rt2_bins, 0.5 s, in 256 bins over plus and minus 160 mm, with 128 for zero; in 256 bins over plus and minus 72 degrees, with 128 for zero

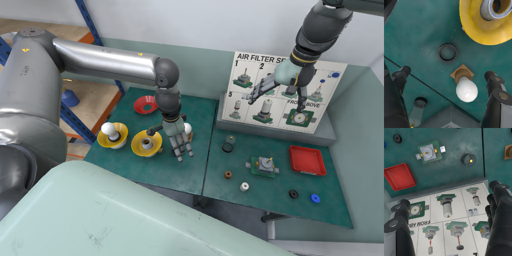R 557 -89 1114, 0 0 -100, 0 100 0, 126, tips 0 -75 145, 23 74 147, 0 74 147, -23 74 147. L 408 219 922, 0 0 -100, 64 77 0, 126, tips 0 73 146, 23 -100 131, 0 -71 147, -23 -101 131. Base. Camera 122 28 1486, 53 21 -82, 37 -93 0

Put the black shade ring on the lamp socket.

0 128 128 128 128 128 128 0 128 128 128 128 128 128 128 128 128 128 128 128 127 127 106 128 128 128 60 128 117 128 128 128 128 128 137 128 128 128 128 128 128 128
